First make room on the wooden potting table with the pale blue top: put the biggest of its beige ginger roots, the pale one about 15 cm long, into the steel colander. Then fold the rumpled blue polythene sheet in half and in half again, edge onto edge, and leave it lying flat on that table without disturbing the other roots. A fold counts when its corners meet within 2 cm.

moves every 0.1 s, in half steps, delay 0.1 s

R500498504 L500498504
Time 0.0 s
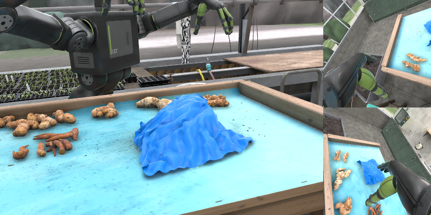C518 R476494446499600500587501451096t515488623i521606624m504606625r487607622l472604602e394489441 L543513509500600501413499549096t515512623i521394624m504394625r487393622l472396602e544485593

L496500500500504500500
L488504493500510500500
L477510483500520500500
L469514474498528500500
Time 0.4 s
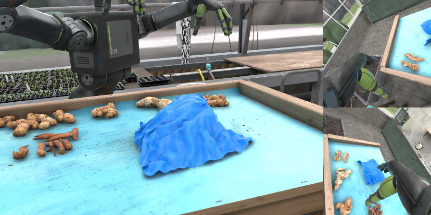C518 R476494447499600500587501451096t515488623i521606624m504606625r487607622l472604602e394489441 L541514508500600501416499554096t515512623i521394624m504394625r487393622l472396602e544485592

L464516468498534500500
L462518468500536500500
L464518468500534500500
L464518468500534500500
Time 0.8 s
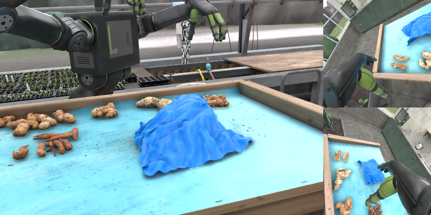C518 R476494447499600500587501451096t515488623i521606624m504606625r487607622l472604602e394489441 L534518500500600501432499573096t515512623i521394624m504394625r487393622l472396602e544489589

L464518468498536500500
L462518468498536500500
L464518468498534500500
L462518468500534500500
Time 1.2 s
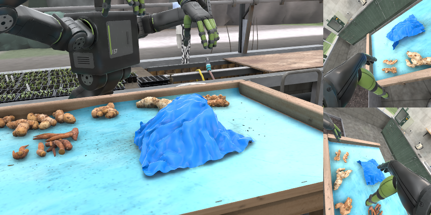C518 R476494447499600500587501451096t515488623i521606624m504606625r487607622l472604602e394489441 L526522493500600501453499588096t515512623i521394624m504394625r487393622l472396602e544493584

L464518468500536500500e492514473
L462518468498536500500
L464518468498534500500
L462518468498534500500
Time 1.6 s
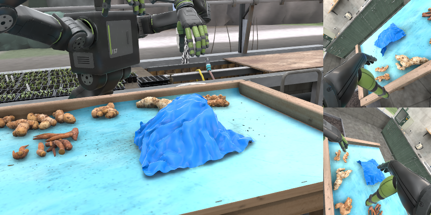C518 R476494447499600500587501451096t515488623i521606624m504606625r487607622l472604602e394489441 L518527485500600500478500598096t515512623i521394624m504394625r487393622l472396602e542497578

L462522468500536500500
L460526466500536500500
L458536465500534500500
L454548463498534500500e478528463
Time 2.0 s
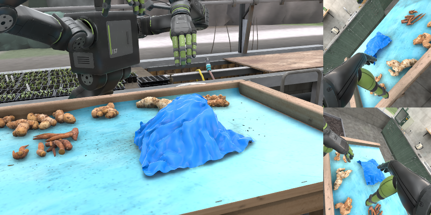C518 R476494447499600500587501451096t515488623i521606624m504606625r487607622l472604602e394489441 L510532477500600501505499600096t515512623i521394624m504394625r487393622l472396602e539502571

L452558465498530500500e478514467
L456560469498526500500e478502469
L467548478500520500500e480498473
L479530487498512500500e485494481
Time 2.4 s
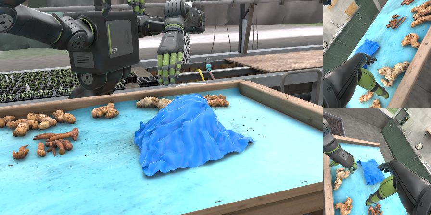C518 R476494446499600500587501451096t515488623i521606624m504606625r487607622l472604602e394489441 L501545469500600501526499597096t515512623i521394624m504394625r487393622l472396602e535505563

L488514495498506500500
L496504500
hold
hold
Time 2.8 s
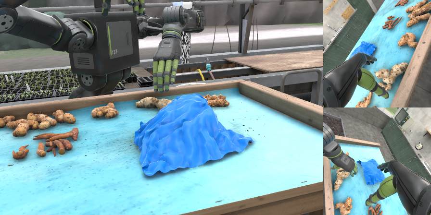C518 R476494447499600500587501451096t515488623i521606624m504606625r487607622l472604602e395490441 L499548467500600500530500595096t515512623i521394624m504394625r487393622l472396602e533505561

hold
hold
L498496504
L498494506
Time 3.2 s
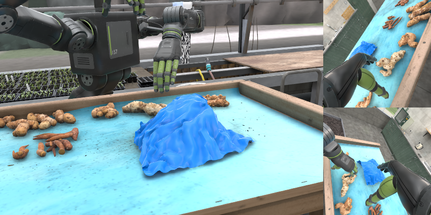C518 R476494447499600500587501451096t515488623i521606624m504606625r487607622l472604602e395490441 L499548467500600500530500595096t515512623i521394624m504394625r487393622l472396602e533505561

hold
hold
hold
L492500498
L483502489
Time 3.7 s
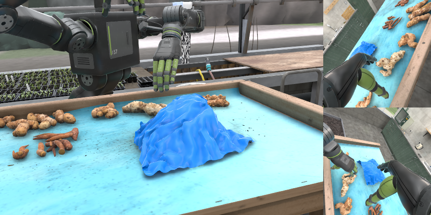C518 R476494447499600500587501451096t515488623i521606624m504606625r487607622l472604602e395490441 L499548467500600500530500595096t515512623i521394624m504394625r487393622l472396602e533505561

L465506474
L454510465
L456522467
L469536476
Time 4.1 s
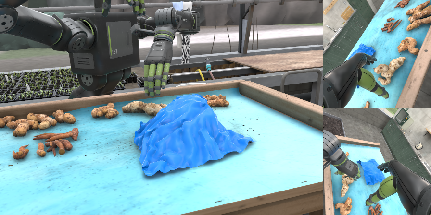C518 R476494446499600500587501451096t515488623i521606624m504606625r487607622l472604602e395490441 L491550461500600500530500595096t515512623i521394624m504394625r487393622l472396602e528506555

L485548489
L496550498e492524494
L500540504e496518496
L498526504e496510496
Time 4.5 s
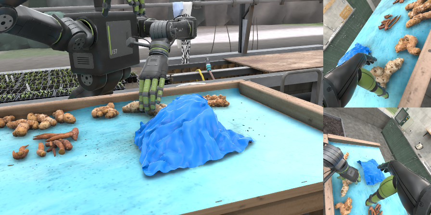C518 R476494447499600500587501451096t515488623i521606624m504606625r487607622l472604602e395489441 L488560458500600500530500595096t515512623i521394624m504394625r487393622l472396602e524510552

L498514504e496508496
hold
hold
hold
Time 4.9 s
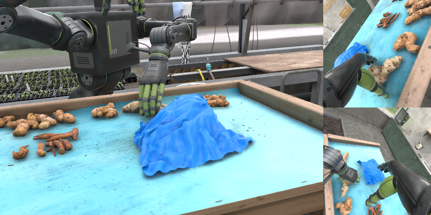C518 R476494447499600500587501451096t515488623i521606624m504606625r487607622l472604602e395489441 L488563458500600500530500595096t515512623i521394624m504394625r487393622l472396602e524512552

Lt500496501i500505501m500505500r500505500l500503502
hold
Lt500496501i500507501m500505500r500505500l500503502
Lt500494500i500505500m500505500r500505500l500504502
Lt500494500i500505500m500505500r500505500
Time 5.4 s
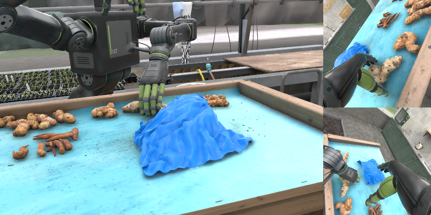C518 R476494447499600500587501451096t515488623i521606624m504606625r487607622l472604602e395489441 L488563458500600500530500595092t515507624i521402626m504399625r488399622l472399604e524512552

Lt500495500i500504500m500505500r500505500l500503501
Lt500495500i500505500m500505500r500505500
Lt500494500i500504500m500505500r500505500
Lt500495500i500504500m500505500r500505500l501510503
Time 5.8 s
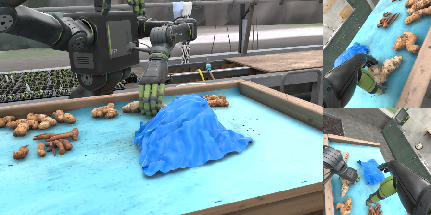C518 R476494447499600500587501451096t515488623i521606624m504606625r487607622l472604602e395489441 L488563458500600500530500595078t515500624i521408626m504406625r488406622l472403606e524512552

Lt500495500i500504500m500505500r500505500l501515503
Lt500495500i500504500m500505500r500505500
Lt500495500i500504500m500499500r500505500l500508501
Lt499495500i500505500r500505500l500507500
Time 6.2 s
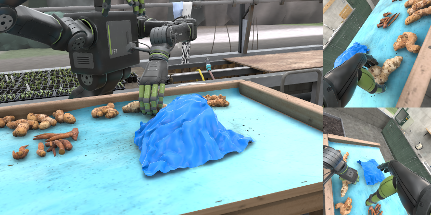C518 R476494447499600500587501451096t515488623i521606624m504606625r487607622l472604602e395489441 L488563458500600500530500595067t516494624i521413625m504411625r488412622l473418609e524512552

Lt499495500r500501500l500506500
Lt499495500i500505500l500505500
Lt499495500i500505500r500499500l500506500
Li500505500
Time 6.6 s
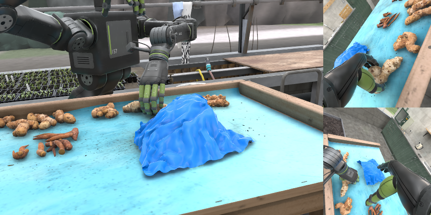C518 R476494447499600500587501451096t515488623i521606624m504606625r487607622l472604602e395489441 L488563458500600500530500595062t515491624i521418626m504409625r487413622l473425609e524512552

Lt500490500m500503500r500502500l500490500
Lt501478498i500509499m500506500r500503500
Lt502470495i499514498m500508500r500504500
Lm500507499r501505500l500498500
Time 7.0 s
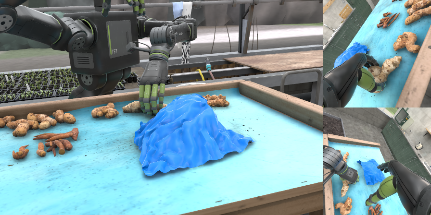C518 R476494447499600500587501451096t515488623i521606624m504606625r487607622l472604602e395489441 L488563458500600500530500595056t516487625i521421626m504411625r487412621l472417609e524512552

Lt501471493i499516497m500511498r501506500l500504500
hold
Lm501511499
Lt500471493
hold
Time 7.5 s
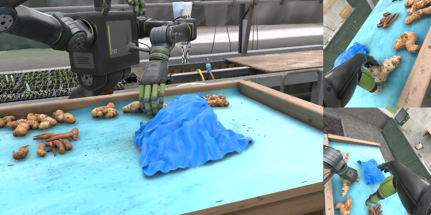C518 R476494447499600500587501451096t515488623i521606624m504606625r487607622l472604602e395489441 L488563458500600500530500595054t516486624i522423625m504411625r487412621l472421609e524512552

L500488502
L500478502
L500470502
L500462504
L500446504
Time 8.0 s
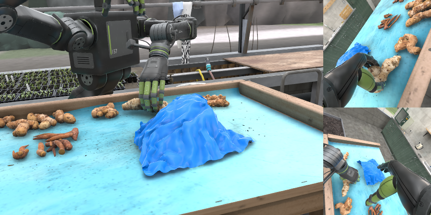C518 R476494446499600500587501451096t515488623i521606624m504606625r487607622l472604602e395489441 L488560458500600500530500595053t516485624i522423625m504411625r487412621l472421609e524510552

L498432504
L498424504e490452493
L498422502e488438497
L500438502e488450497
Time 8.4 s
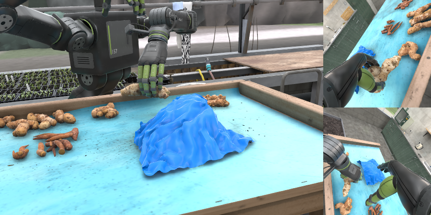C518 R476494447499600500587501451096t515488623i521606624m504606625r487607622l472604602e395489441 L488547458500600500530500595053t516485624i522423625m504411625r487412621l472421609e524503552

L500460504t499471493r502506500
L500480504
hold
hold
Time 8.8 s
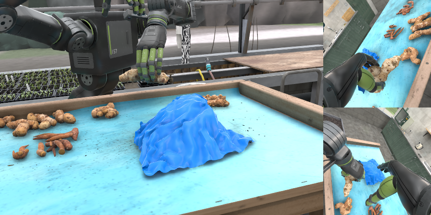C518 R476494447499600500587501451096t515488623i521606624m504606625r487607622l472604602e395489441 L488538458500600500530500595053t516485624i522423625m504411625r487412621l472421609e523496552

hold
L505498512500498500500
L515496525500496500500
L529494544500492500500
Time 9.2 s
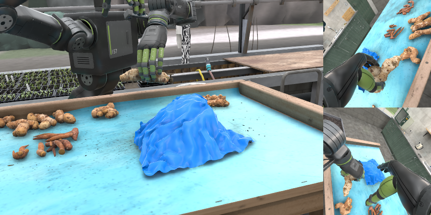C518 R476494446499600500587501451096t515488623i521606624m504606625r487607622l472604602e395489441 L489538459500600500529500596053t516485624i522423625m504411625r487412621l472421609e524496552

R500496504 L541494560500488502500
L552494573500486500500
L555494581500486500500e552484573
L557492584500486500500t498471493e549484581
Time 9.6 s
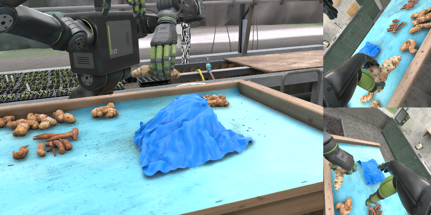C518 R476494447499600500587501451096t515488623i521606624m504606625r487607622l472604602e395489441 L498537472500600500521500598053t516485624i522423625m504411625r487412621l472421609e533495564

L557494584500486500500e543490581
L557494582502484500500e537494580
L557494584502484500500e533496584
L557494584500486500500e529498588
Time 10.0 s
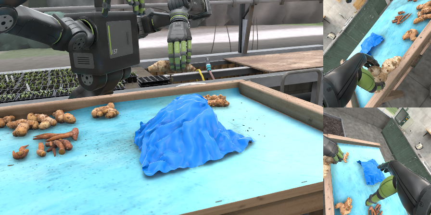C518 R476494447499600500587501451096t515488623i521606624m504606625r487607622l472604602e394489441 L511537490500600500509500600053t515486624i522423625m504411625r487412621l472421609e543492582

L557494584500486500500e523500588
L557494584502484500500e517502587
L557494584502484500500e511504587
L555496585502486500500e507508591
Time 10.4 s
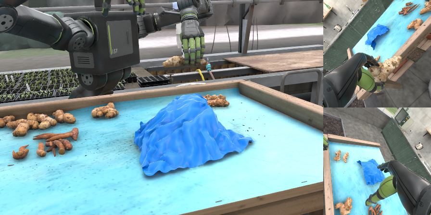C518 R476494447499600500587501451096t515488623i521606624m504606625r487607622l472604602e394489441 L523536508500600500498500600053t515486624i522423625m504411625r487412621l472421609e548492602

L551498587500486500500e501510592
L549502589500486500500e494510594
L545506591500488500500e488514593
L543506593502488500500e482516595
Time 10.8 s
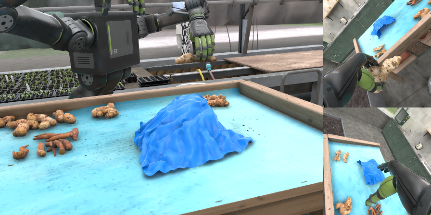C518 R476494447499600500587501451096t515488623i521606624m504606625r487607622l472604602e394490441 L534537526500600500487501599053t515486624i522423625m504411625r487412621l472421609e548494623

L541508593502488500500e476518593
L539508592500488500500e468518592
L539508592500488500500
L539510592502488500500
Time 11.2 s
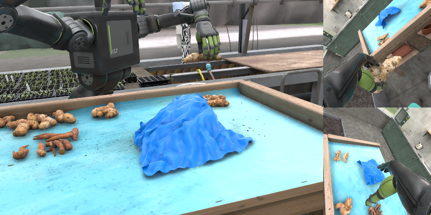C518 R476494447499600500587501451096t515488623i521606624m504606625r487607622l472604602e394489441 L542539546500600499478501598053t515486624i522423625m504411625r487412621l472421609e542498643

L539510592502488500500
L536512594500490500500
L533512594500490500500
L526514596500488500500
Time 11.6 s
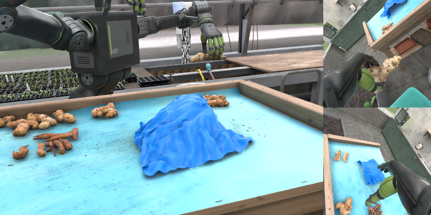C518 R476494447499600500587501451096t515488623i521606624m504606625r487607622l472604602e394490441 L550542566500600500470501595053t515486624i522423625m504411625r487412621l472421609e531504661

L520516597502490500500
L510520597502492500500
L500524596500492500500
L492526596500492500500
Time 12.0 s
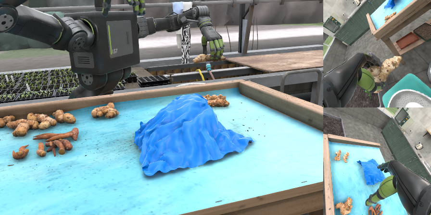C518 R476494447499600500587501451096t515488623i521606624m504606625r487607622l472604602e394490441 L553546587500600500463500593053t515486624i522423625m504411625r487412621l472421609e516508676

L488530593502494500500e409518545
L487534591502494500500e412522537
L485542587500494502500
L485556577
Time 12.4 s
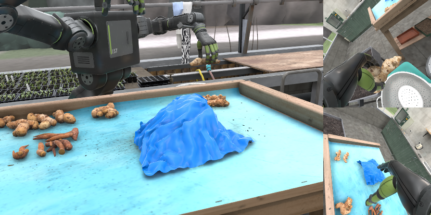C518 R476493447499600500587501451096t515488623i521606624m504606625r487607622l472604602e394489441 L551553607501600500459501591053t515486624i522423625m504411625r487412621l472421609e496512686

L486570565502498500500
L487582547502498500500t500471493i498514498r503507500
L488590531e474502504
L491594519e492502502
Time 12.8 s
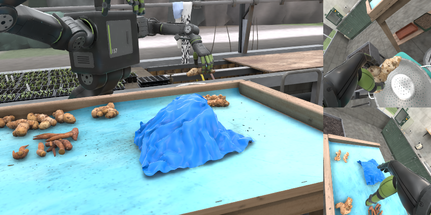C518 R475493447499600500587501451096t515488623i521606624m504606625r487607622l472604602e394489441 L547570619500600500457500590054t515486624i521423625m504412625r488412621l472421609e482513689

L493594512e508500498
L496590506e522500495
L498582504e528502494
L500564500e528504494
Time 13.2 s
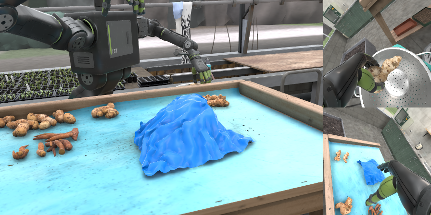C518 R476493447499600500587501451096t515488623i521606624m504606625r487607622l472604602e394489441 L546590622500600500457500590054t515486624i521423626m504412625r489412621l472421609e484514689

L500548498e526502494
L500540500e531494492
L500536500e533486492
L498532500e529490492
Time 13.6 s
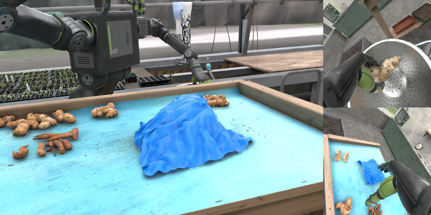C518 R476493447499600500587501451096t515488623i521606624m504606625r487607622l472604602e394490441 L546601622500600500457500590054t515486624i521423626m504412625r489412621l472421609e490513687

L500524500t501470493r501506500e522494493
L500512500
L500502500502500500500
L500502500
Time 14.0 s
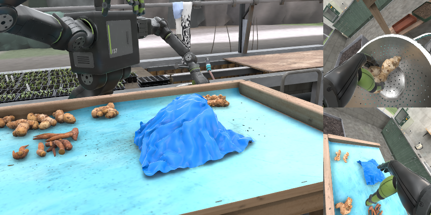C518 R475493447499600500587501451096t515488623i521606624m504606625r487607622l472604602e394489441 L546605622500600500457501590053t516486624i521424626m504412625r489412621l472421609e495512686

hold
Lt500477495i499510498m501507499r500505500
Lt500492499i500503499m500502500r500502500
Lt500501500i500499500m500499500r500499500l500499500
L500502500t500503500i500497500m500497500r500496500l500497500
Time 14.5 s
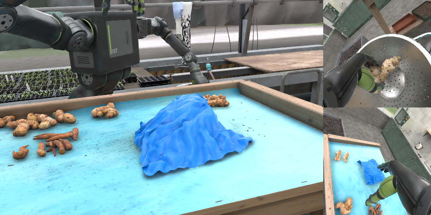C518 R475493447499600500587501451096t515488623i521606624m504606625r487607622l472604602e394489441 L546605622500600500457500590054t516487624i521424625m504412625r488412621l472421609e495512686

Lt500504500i500495500m500495500r500494500l500495500
L500500500500500500500t500517499i500480500m500484500r500486500l498482497
Lt500515500i500482500m500488500r500490500l500484496
Lt500509500m500496500r500497500l501490497
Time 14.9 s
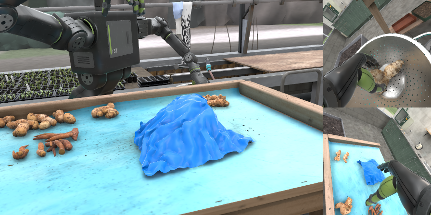C518 R476493447499600500587501451096t515488623i521606624m504606625r487607622l472604602e394489441 L546606622500600500457500590070t516494624i521414626m504404625r488403622l471412609e495512686

Li500498500m500505500r499504500l502498499
Ll501500500
hold
hold
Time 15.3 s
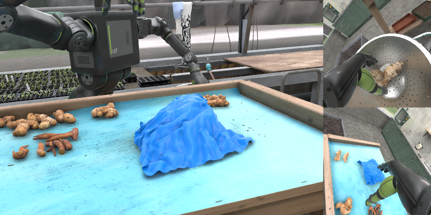C518 R476493447499600500587501451096t515488623i521606624m504606625r487607622l472604602e394489441 L546606622500600500457500590086t515504624i521403626m504403625r487402621l473403606e495512686

hold
L500500498
L500500496
L500500496
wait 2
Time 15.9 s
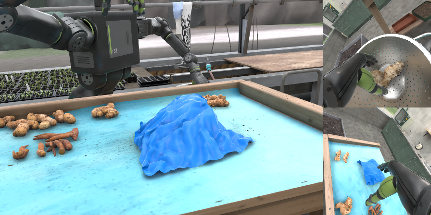C518 R476493447499600500587501451096t515488623i521606624m504606625r487607622l472604602e394489441 L546606621500600500457500590086t515504624i521403626m504403625r487402621l473402606e496512686

L500488498
L500474498
L500452500
L500432500
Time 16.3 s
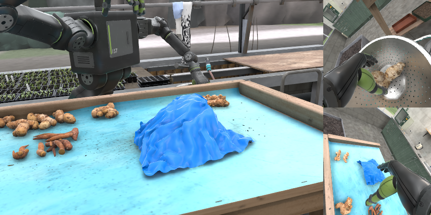C518 R476493447499600500587501451096t515488623i521606624m504606625r487607622l472604602e394489441 L546603621500600500457500590086t515504624i521403626m504403625r487402621l473402606e494511686

L500416500
L500406498e457500510
L502402492e465502508
L507402486e480506505
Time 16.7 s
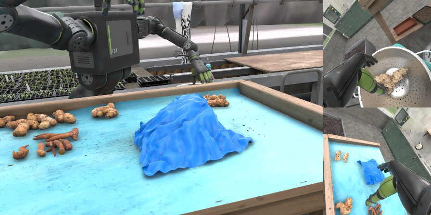C518 R476493447499600500587501451096t515488623i521606624m504606625r487607622l472604602e394489441 L546586621501600500457500590085t515504624i521403626m504403625r487402621l473402606e485510689

L509406481
L512408475
L512410465
L513414455498502502500
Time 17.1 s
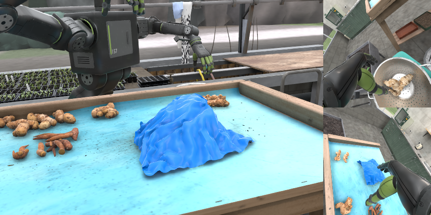C518 R475493447499600500587501451096t515488623i521606624m504606625r487607622l472604602e394490441 L548566618501600501457500590085t515504624i521403626m504403625r487402621l473402606e483511689

L512424441498504502500
L510434428500508500500
L509446420500510500500
L507456414500510500500
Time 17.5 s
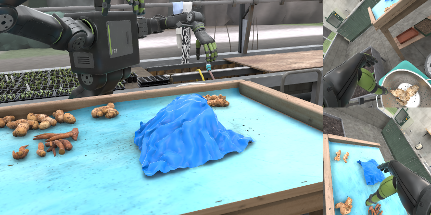C518 R476493447499600500587501451096t515488623i521606624m504606625r487607622l472604602e394490441 L550550606500600500460500592085t515504624i521403626m504403625r487402621l473402606e495510686

L505462410500510500500
L503464408498512500500
L497468408498512500500
L489472407498510500500
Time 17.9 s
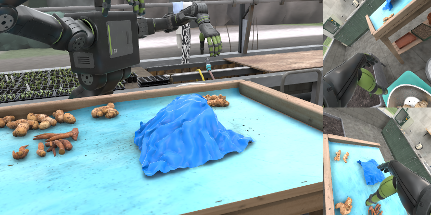C518 R476493447499600500587501451096t515488623i521606624m504606625r487607622l472604602e394490441 L552541587500600500468500595085t515504624i521403626m504403625r487402621l473402606e514508677

L479478407498510500500e568482434
L471486408498512500500e560480437
L463492412496512500500
L457496415496510500500
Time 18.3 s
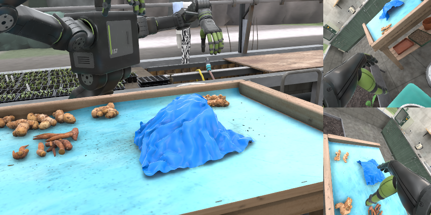C518 R476494447499600500587501451096t515488623i521606624m504606625r487607622l472604602e394490441 L549537567500600499476500597085t515504624i521403626m504403625r487402621l473402606e530505663

L451500417496510498500
L449502417496510498500
L449502417496510500500
L451500419496510500500e533484418
